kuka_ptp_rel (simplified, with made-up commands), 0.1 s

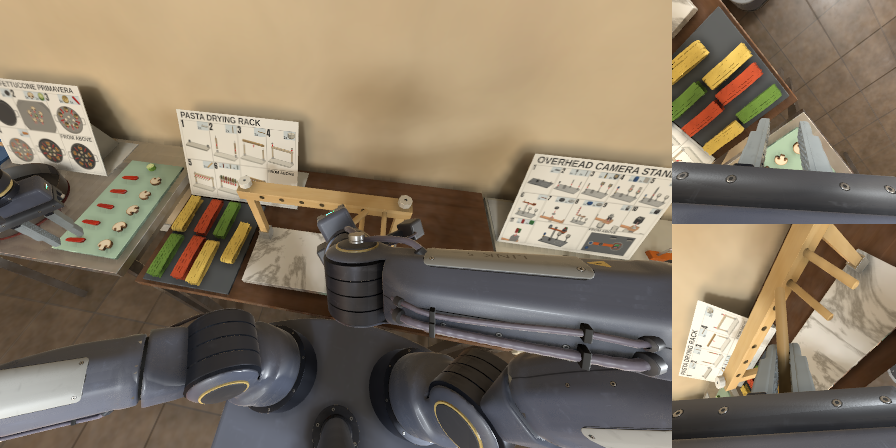R joints -39 8 38 124 -60 61 -23, 289 39 338, 70 16 -70, -52 -55 -65, 11. L joints -58 -43 -65 82 118 -105 -159, 212 600 303, 0 0 -100, -72 69 0, 30. Torso joints 530. Base. Camera 40 13 731, 55 9 -83, 16 -99 0

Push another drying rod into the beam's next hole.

R: PTP_REL {A1 -0.06, A2 1.53, A3 -0.36, A4 3.55, A5 -5.46, A6 -3.14, A7 -0.35}
R: GRIP(0.0)
